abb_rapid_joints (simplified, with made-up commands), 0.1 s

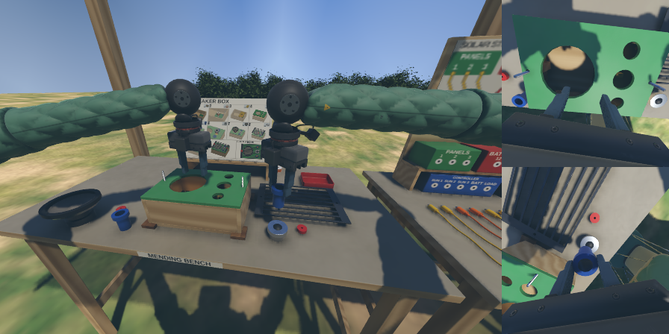R joints 112 37 -86 126 -66 93 -41, 535 -43 162, 0 0 -100, -76 -65 0, 42. L joints 110 54 -87 122 111 -100 58, 607 213 167, 0 0 -100, -21 -98 0, 56. Torso joints 455. Camera 153 8 397, 90 6 -42, 7 -100 0
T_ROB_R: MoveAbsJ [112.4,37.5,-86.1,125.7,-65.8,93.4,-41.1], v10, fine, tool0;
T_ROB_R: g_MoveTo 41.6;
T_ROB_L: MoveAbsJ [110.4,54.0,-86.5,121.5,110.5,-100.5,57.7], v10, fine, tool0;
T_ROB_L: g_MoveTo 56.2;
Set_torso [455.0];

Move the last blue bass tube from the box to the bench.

T_ROB_R: MoveAbsJ [111.4,43.0,-86.8,129.2,-66.9,93.9,-43.3], v300, fine, tool0;
T_ROB_R: g_MoveTo 24.3;
T_ROB_L: MoveAbsJ [110.9,50.2,-87.0,119.7,110.4,-99.5,64.9], v300, fine, tool0;
